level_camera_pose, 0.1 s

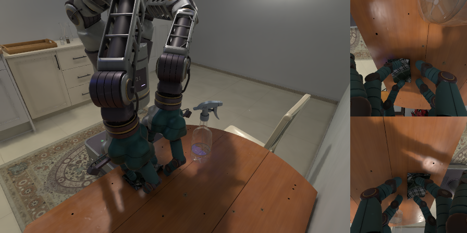R -109 528 443, 7 99 12, -77 -2 64, 44, tips 0 -37 232, 37 164 207, 0 35 234, -37 164 206. L -42 528 521, -10 99 -9, 70 1 -71, 45, tips 0 38 232, 37 -164 207, 0 -35 234, -37 -164 206. Camera 1354, 1 53 85, 100 -2 0
R473632361507599512423498564044t500500500i500500500m500500500r500500500 L490632380490599491570501429045t500500500i500500500m500500500r500500500

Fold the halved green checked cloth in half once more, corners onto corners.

R474631360508599512423499564044i500501500 L491631379491599490570500429045
